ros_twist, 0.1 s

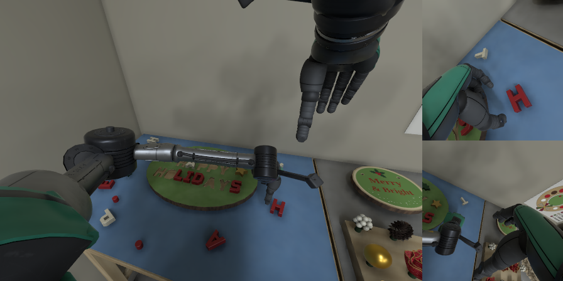R 426 66 381, 0 0 -100, 100 0 0, 96, tips 15 -12 123, 21 106 124, 4 106 125, -13 107 122, -28 104 102. L 527 120 65, 0 0 -100, -100 -9 0, 37, tips 15 -11 125, 15 -83 125, 7 -44 74, -10 -40 66, -21 -39 59. Base. Head 33 29. Camera 113 49 521, 69 48 -55, 55 -84 -5

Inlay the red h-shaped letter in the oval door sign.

right_twist: {linear: {x: 0.000, y: 0.000, z: 0.000}, angular: {x: 0.00, y: 0.00, z: 0.00}}
right_gripper: {position: 0.096}
right_thumb: {thumb_x: 0.000, thumb_y: 0.000, thumb_z: 0.000}
right_index: {index_x: 0.000, index_y: 0.000, index_z: 0.000}
right_middle: {middle_x: 0.000, middle_y: 0.000, middle_z: 0.000}
right_ring: {ring_x: 0.000, ring_y: 0.000, ring_z: 0.000}
right_little: {little_x: 0.000, little_y: 0.000, little_z: 0.000}
left_twist: {linear: {x: 0.004, y: -0.009, z: -0.055}, angular: {x: 0.00, y: 0.00, z: 0.00}}
left_gripper: {position: 0.038}
left_thumb: {thumb_x: 0.000, thumb_y: 0.000, thumb_z: 0.000}
left_index: {index_x: 0.000, index_y: 0.000, index_z: 0.000}
left_middle: {middle_x: 0.000, middle_y: 0.000, middle_z: 0.000}
left_ring: {ring_x: 0.000, ring_y: 0.000, ring_z: 0.000}
left_little: {little_x: 0.000, little_y: 0.000, little_z: 0.000}
cmd_vel: {linear: {x: 0.000, y: 0.000}, angular: {z: 0.00}}
head: {pan: 0.00, tilt: 0.00}
